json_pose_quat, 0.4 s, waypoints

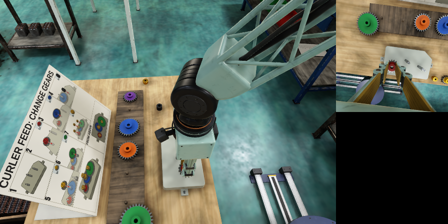R 737 -284 100, 0 0 -100, 0 -100 0, 26. Base. Camera 808 -12 719, -3 -62 -78, -100 6 -1
{"arm": {"position": [0.737, -0.284, 0.100], "rotation": [0.000, -1.000, 0.001, 0.001], "gripper": 0.026}, "base": [0.000, 0.000, 0.000]}

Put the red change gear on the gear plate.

{"arm": {"position": [0.737, -0.285, 0.094], "rotation": [0.000, -1.000, 0.000, 0.000], "gripper": 0.018}}
